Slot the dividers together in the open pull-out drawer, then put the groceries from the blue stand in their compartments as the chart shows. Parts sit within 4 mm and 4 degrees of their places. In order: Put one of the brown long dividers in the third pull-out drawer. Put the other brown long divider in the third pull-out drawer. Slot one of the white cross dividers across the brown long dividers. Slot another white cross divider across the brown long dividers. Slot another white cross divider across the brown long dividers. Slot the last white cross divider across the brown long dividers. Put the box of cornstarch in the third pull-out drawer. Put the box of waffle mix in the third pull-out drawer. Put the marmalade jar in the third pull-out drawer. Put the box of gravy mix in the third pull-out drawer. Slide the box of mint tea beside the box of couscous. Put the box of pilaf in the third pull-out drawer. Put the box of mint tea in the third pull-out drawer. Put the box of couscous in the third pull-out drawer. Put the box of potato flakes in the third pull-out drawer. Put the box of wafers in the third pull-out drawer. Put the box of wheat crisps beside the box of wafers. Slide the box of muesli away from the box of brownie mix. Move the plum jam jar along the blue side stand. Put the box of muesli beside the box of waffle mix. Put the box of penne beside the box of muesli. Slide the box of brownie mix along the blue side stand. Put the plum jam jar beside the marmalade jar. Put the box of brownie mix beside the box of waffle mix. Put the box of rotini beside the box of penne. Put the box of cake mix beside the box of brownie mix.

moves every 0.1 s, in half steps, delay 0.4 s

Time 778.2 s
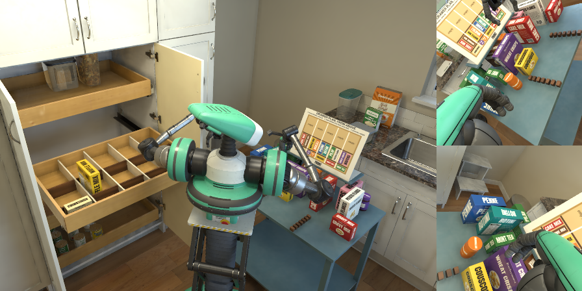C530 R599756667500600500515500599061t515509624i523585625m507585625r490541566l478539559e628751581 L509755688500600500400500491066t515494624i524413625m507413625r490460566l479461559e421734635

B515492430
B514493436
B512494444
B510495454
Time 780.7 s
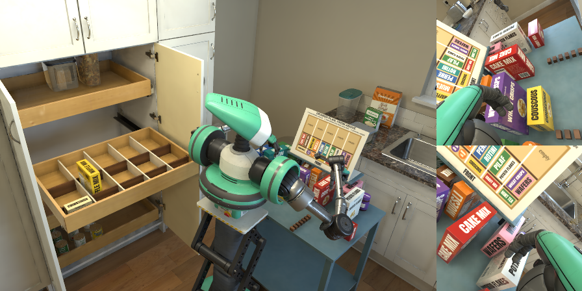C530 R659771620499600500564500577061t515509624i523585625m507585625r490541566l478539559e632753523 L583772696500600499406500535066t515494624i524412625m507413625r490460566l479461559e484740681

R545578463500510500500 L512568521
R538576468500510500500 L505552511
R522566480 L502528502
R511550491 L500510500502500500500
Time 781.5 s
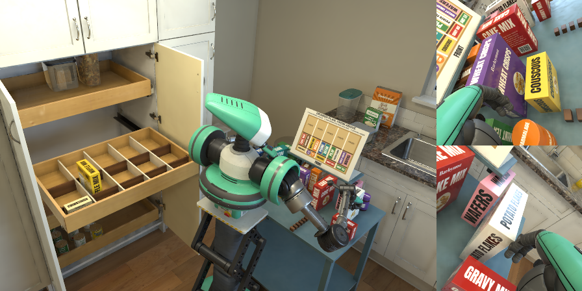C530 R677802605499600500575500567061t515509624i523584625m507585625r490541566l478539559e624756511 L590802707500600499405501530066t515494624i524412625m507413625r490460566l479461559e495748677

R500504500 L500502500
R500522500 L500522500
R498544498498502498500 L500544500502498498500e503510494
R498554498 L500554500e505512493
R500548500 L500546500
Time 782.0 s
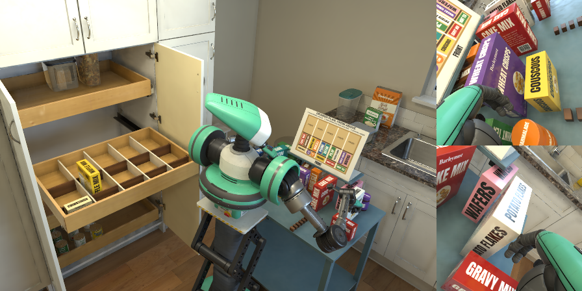C530 R677805604500600500575500567061t515509624i523584625m507585625r490541566l478539559e623757511 L590802707500600499405500531066t515494624i524412625m507413625r490460566l479461559e495748677

R500528500 L500528500
R500510500
hold
L500498498
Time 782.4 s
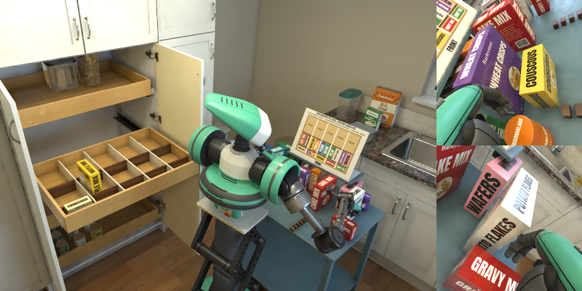C530 R677812604500600500575500566061t515509624i523584625m507585625r490541566l478539559e621759512 L590809707501600500405501530066t515494624i524412625m507413625r490460566l479461559e496750676

Rt500503500i500497500m500497500 Lt500496500i500503500m500503500
Rt500506500i500495500m500495500 Lt500494500i500506500m500505500
Ri500495500m500495500 Lm500505500
Rt500505500i500495500m500495500 Lt500495500i500505500m500505500
Rt500504500i500495500m500495500 Lt500496500i500505500m500505500
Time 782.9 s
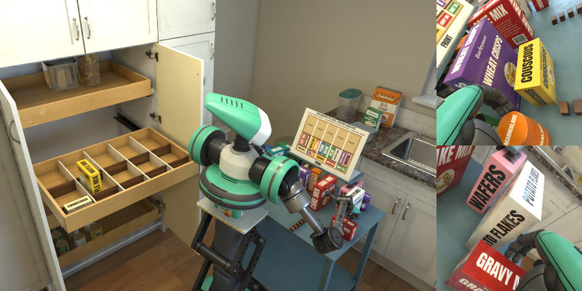C530 R677816604501600500575500566061t515509624i523584625m507585625r490541566l478539559e620761513 L590812707501600500405501530066t515494624i524413625m507413625r490460566l479461559e496751675

Rt500499500i500499500m500495500 Lt500496500i500500501m500505500
Rt500508499i500497499m500496499r500500499 Lt500501500i500501500m500501500
Rt502526495i499489498m499490497r500500497l501500498 Lt501484498i499508499m500507498r500500499l500500499
Rt504541488i498481496m499483494 Lt502468492i499517497m499515495r500500497l500500497
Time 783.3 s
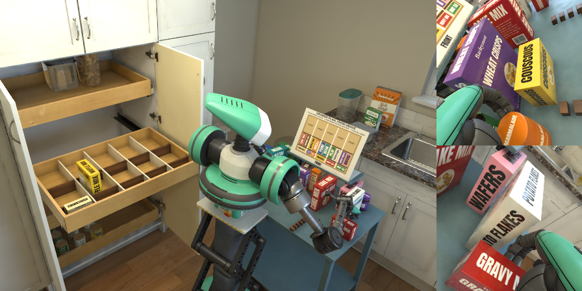C530 R677816604501600500575500566050t515514624i523579625m506579625r490541566l478539559e620761513 L590812707501600500405501530054t515487624i524419625m507419625r490460566l479461559e496751675

Rt504543486i498479496m499480493r500500497l501500497 Lt504457486i498522496m499521494
Rt504543485i498477495m499478493r500500497 Lm499521494r500500497l501500497
Rr500500497l500500498 Lt504458485i498524495m500523493r500500497l501499498
Ri499477495r500500497l500500498 Ll501499498
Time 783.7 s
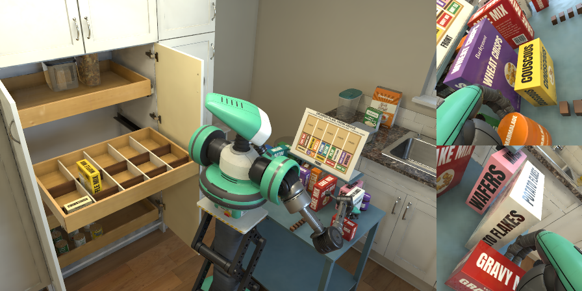C530 R677816604501600499575500566047t515516624i523577625m506577625r490541564l479540558e620761513 L590812707501600500405501530050t515485624i524420625m507420625r490460565l479461559e496751675

Rr500500497l500500498 Lr500500497l500500498
hold
Rr500501497l500501498 Lt504458485r500499497l500500498
hold
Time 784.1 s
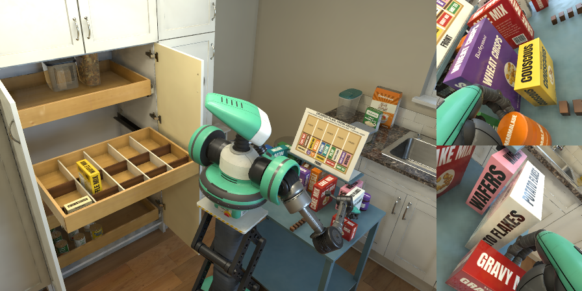C530 R677816604501600500575500566045t515517624i523577625m505577625r490540561l479540555e620761513 L590812707501600500404501530048t515483624i524420625m506421625r490460561l479460555e496751675

hold
R500496500r499501499l500501499 L500496500r500499498l500499499
R500478500 L500476500
R500456500 L500452500
R498430498t504543484r500501499 L500422500r499499499l500499499
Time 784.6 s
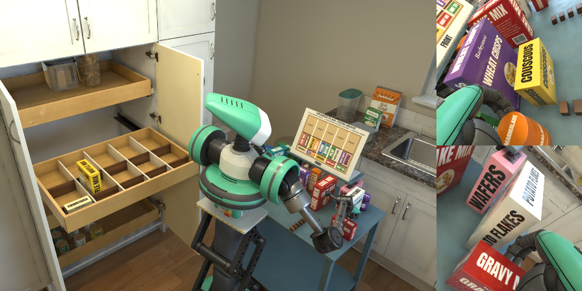C530 R677816604501600500575500566045t515517624i524577625m506577625r490541557l479541552e620761513 L590812707501600500405501530048t515483624i524421625m507421625r490459558l479460553e496751675

R498412498 L498404500
R498400498 L496392498500498500500
R498398498 L492394497498494500500
R498398500 L479408493498482500500
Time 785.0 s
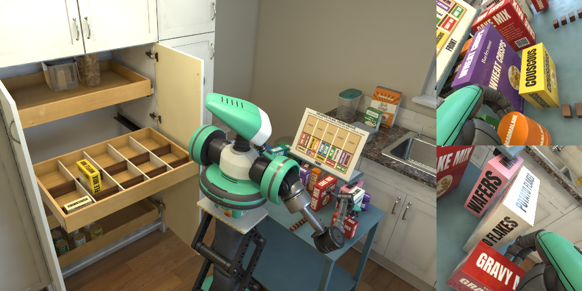C530 R677811604501600500575500566045t515517624i524577625m506577625r490542557l478541552e621759512 L590807707501600500404501530048t515483624i524421625m507421625r490458556l478459552e495750676

R498398500500498502500e528464501 L467424490498470500500e440472511
R494398503 L457442489500464500500
R483402508500494500500 L455452489500462500500
R463418526500486500500 L453462486498462500500
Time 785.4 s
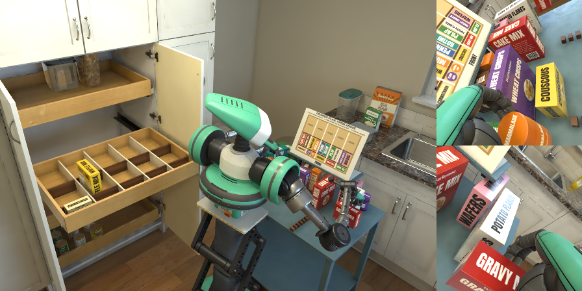C530 R677791604501600500575500566045t515517624i524577625m506577625r490543556l478541551e625754510 L589786707501600500404501527048t515483624i524421625m507421625r490457556l478458551e491744679

R443438542500476500500 L455462487498460500500
R425462556500470500500 L455462487498460500500
R418476563500466500500 L457462487500462500500
R414484564500464500500 L455462487500462502500
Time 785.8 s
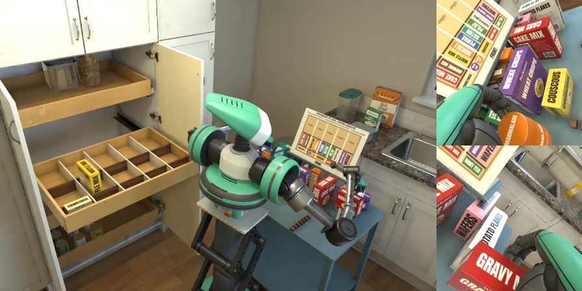C530 R675772606501600500573500568045t515517624i524577625m506577625r490543556l478541551e631747511 L580775705501600501400501501048t515483624i524421625m507421625r490457556l478458551e479739681

R414486564500464500500 L455462487498462502500
R414486564500464500500 L457462489498462500500
R416484565502466502500 L459462489500464500500
R418486563502466502500 L465468490500470502500
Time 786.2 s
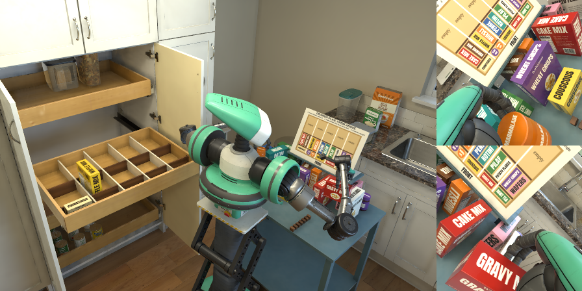C530 R658764619501600499554500584045t515517624i524577625m506577625r490543556l478541551e635748521 L570767702501600501405501470048t515483624i524421625m507421625r490457556l478458551e465734679

R423486559502468500500 L475476493500478502500
R436488549500474500500 L486486496500488500500
R452490535500480500500
R474494517
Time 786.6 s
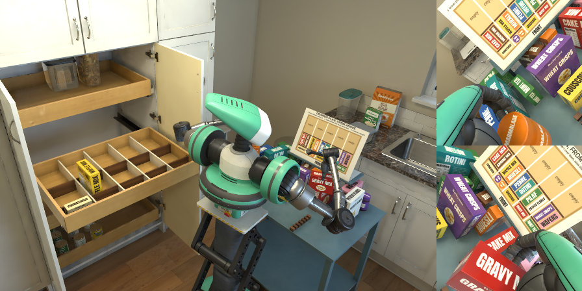C530 R643762631500600500535500594045t515517624i524577625m506577625r490543556l478541551e636751531 L563761701501600501414501449048t515483624i524421625m507421625r490457556l478458551e459730677

R491498505502496500500i497477494 L500498498t505457485r500499500
hold
hold
R500496498
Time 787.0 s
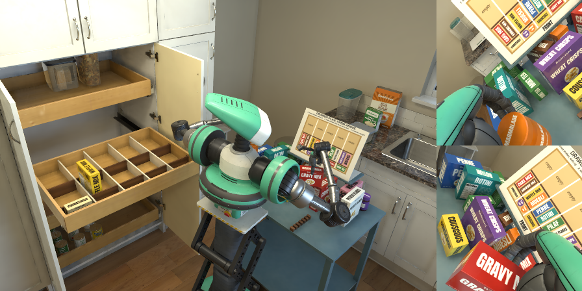C530 R631760641501600499518500598045t515517624i524577625m506577625r490543556l478541551e636753543 L560759700501600501418501443048t515483624i524421625m507421625r490457556l478458551e456728677

hold
B498501503
B493504514
B485508530
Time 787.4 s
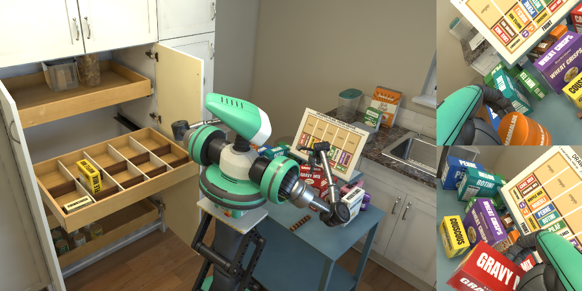C530 R631760641501600500518500598045t515517624i523577625m505577625r490543556l478541551e635753544 L560759700500600501418501443048t515483624i524421625m507421625r490457556l478458551e456728677

B477512545
B470515558
B465518567
B461519573
B461519575
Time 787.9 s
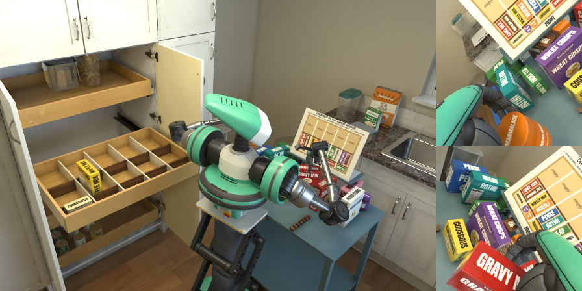C530 R626761644500600500514500599045t515517624i523577625m505577625r490543556l478541551e634753547 L553759700500600500420500440048t516483624i524421625m507421625r490457556l478458551e449728672

B462518573
B466517567
B470514556
B478511543
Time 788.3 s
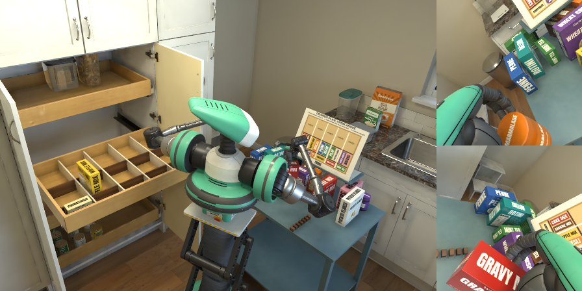C530 R592760654501600500493500600045t515517624i523577625m505577625r490543556l478541551e620753563 L509759695500600501435501424048t516483624i524421625m507421625r490457556l478458551e411728642

B486508528
B494504514
Rt503542484m501478492 B496505512
B493511522
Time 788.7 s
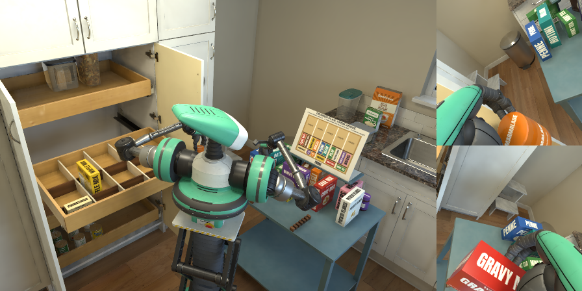C530 R566760657501600501477500597045t515517624i523577625m505577625r490543556l478541551e610753571 L478759683500600501448501415048t515483624i524421625m507421625r490457556l478458551e393728621

B487518538
B483524552
B479530564
B476533571
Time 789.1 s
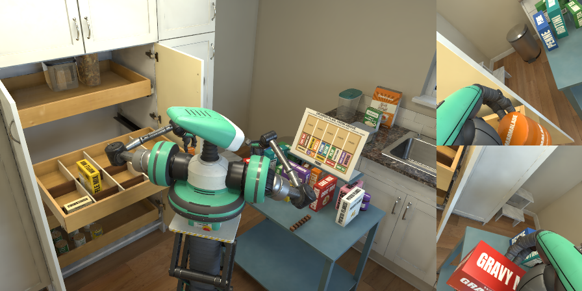C530 R558760658500600501471500596045t515517624i523577625m506577625r490543556l478541551e606753574 L468759679500600501453501412048t516483624i524421625m507421625r490457556l478458551e386728611

B475534575
B476533574
B477531570
B479527561
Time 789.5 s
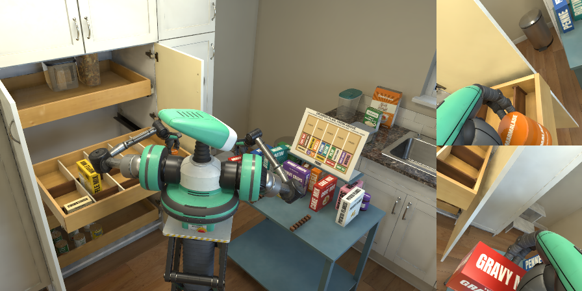C530 R532760661500600501458500591045t514517624i523576625m507577625r490543556l478541551e591753584 L440759669500600501466500406048t516483624i524421625m507421625r490457556l478458551e369728591

B483523550
B489517536
Rt505543485m499478493 B494509520
hold
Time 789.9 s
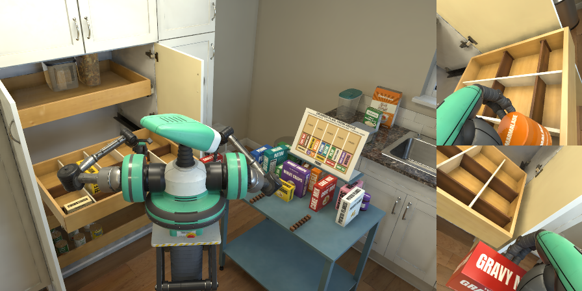C530 R494760659500600500440500580045t514517624i523576625m507577625r490543556l478541551e568753596 L402759648500600501486501401048t516483624i524421625m507421625r490457556l478458551e349728556

hold
hold
hold
hold
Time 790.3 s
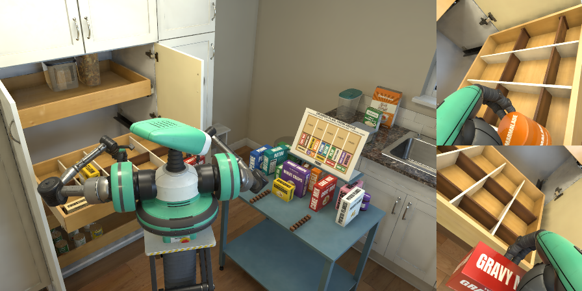C530 R474760653501600501432500573045t514517624i523576625m507577625r490543556l478541551e555753600 L384759632500600501497501400048t516483624i524421625m507421625r490457556l478458551e341728536

hold
Rt506543484 Le506520503
L504496500e511540505
L506498501e517552510
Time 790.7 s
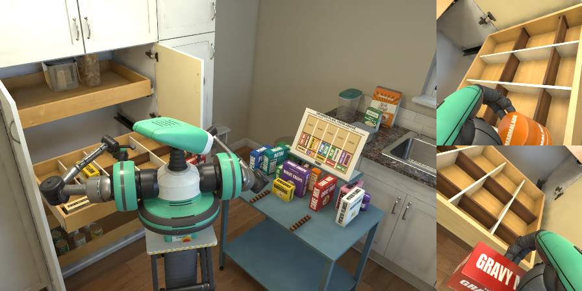C530 R475760655500600501432500573045t514517624i523576625m507577625r490543556l478541551e555753600 L385759633500600500497500400048t516483624i524421625m507421625r490457556l478458551e341728536

Le521556512
Le527562513
Le532564516
Le532556516
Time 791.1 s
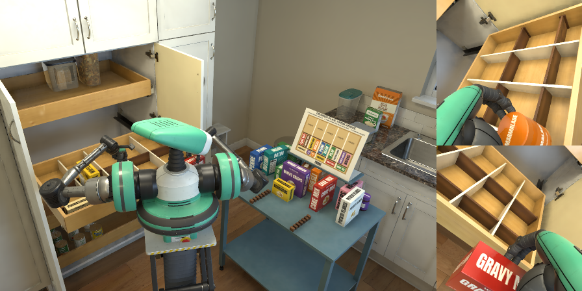C530 R474760654500600501432500573045t514517624i523576625m507577625r490543556l478541551e555753600 L385759633500600501497501400048t516483624i524421625m507421625r490457556l478458551e342732536

hold
hold
hold
hold
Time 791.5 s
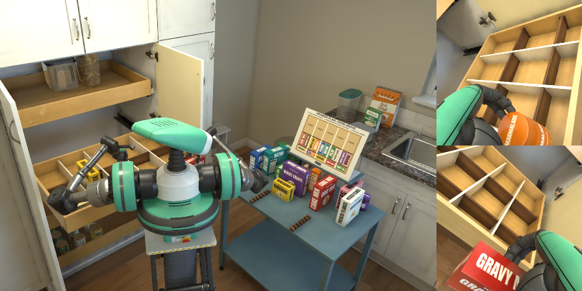C530 R474760654500600501432500573045t515517624i523576625m507577625r490543556l478541551e555753600 L385759633500600501497501400048t516483624i524421625m507421625r490457556l478458551e348744539

R477500507 L487500488500502502500
R452504518498502500500 L473504475
R425506525 L458508465498502500500
R408506528498502500500 L450510460e485482440
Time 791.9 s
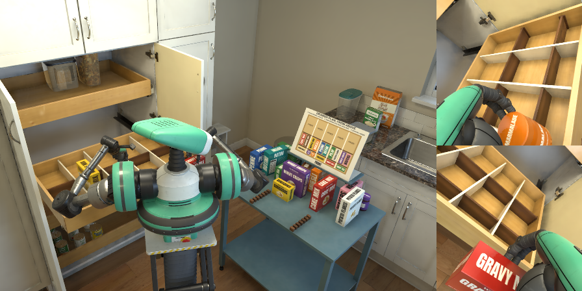C530 R475760654500600501432500573045t515517624i523576625m507577625r490543556l478541551e555753600 L385759633500600501497501400048t516483624i524421625m507421625r490457556l478458551e350748540

R400506529500502500500 L456510463498502498500
R398506528500504500500 L469506472
R400506529 L486500484
R402506529500502500500
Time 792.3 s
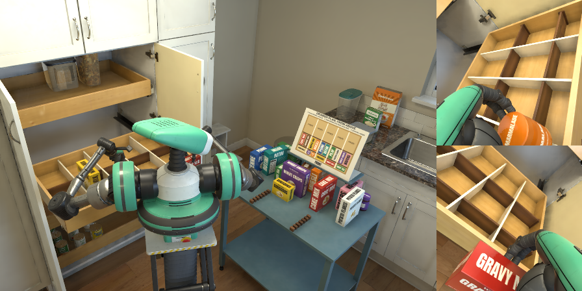C530 R466761658500600499432501574045t515517624i523576625m507577625r490543556l478541551e547753604 L380760629499600500496500400048t516483624i524421625m507421625r490457556l478458551e348745533

R404506529500504500500
R408504526 L500498500
R423504519500502502500
R444502514
